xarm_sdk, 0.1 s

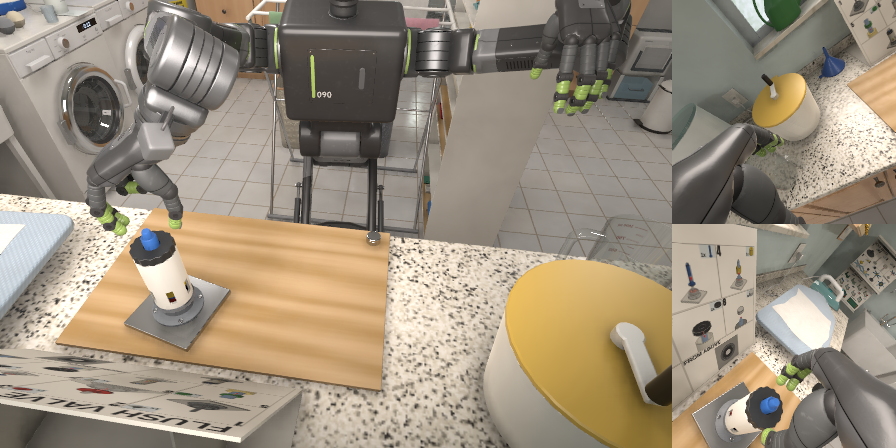R 647 -244 207, 0 0 -100, 10 -100 0, 53, tips 15 10 124, 24 77 125, 6 79 125, -10 40 66, -21 39 60. L 430 320 306, 0 0 -100, -100 0 0, 96, tips 15 12 123, 21 -106 124, 4 -106 125, -13 -107 122, -28 -104 102. Camera 1012 11 555, -73 -1 -68, -3 100 1
right.set_servo_cartesian([647.4, -244.1, 207.1, 179.9, 0.2, 5.5])
right.set_gripper_position(466)
right.move_thumb(15.1, 10.5, 124.1)
right.move_index(23.8, 77.0, 125.2)
right.move_middle(5.9, 79.3, 125.3)
right.move_ring(-9.8, 40.1, 65.7)
right.move_little(-20.9, 39.3, 59.7)
left.set_servo_cartesian([430.0, 320.0, 305.9, 179.9, 0.0, -90.0])
left.set_gripper_position(850)
left.move_thumb(15.0, 12.0, 123.1)
left.move_index(21.1, -105.7, 124.2)
left.move_middle(4.0, -106.2, 125.3)
left.move_ring(-12.6, -106.9, 121.5)
left.move_little(-28.2, -104.4, 102.2)

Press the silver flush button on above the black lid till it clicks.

right.set_servo_cartesian([624.7, -202.8, 220.4, 179.8, 0.2, 12.4])
right.set_gripper_position(385)
right.move_thumb(15.6, 21.4, 123.1)
right.move_index(23.4, 72.5, 124.7)
right.move_middle(5.9, 75.1, 124.3)
right.move_ring(-9.8, 40.2, 64.9)
right.move_little(-21.0, 39.3, 58.8)
left.set_servo_cartesian([430.1, 320.0, 305.7, 180.0, 0.1, -90.0])
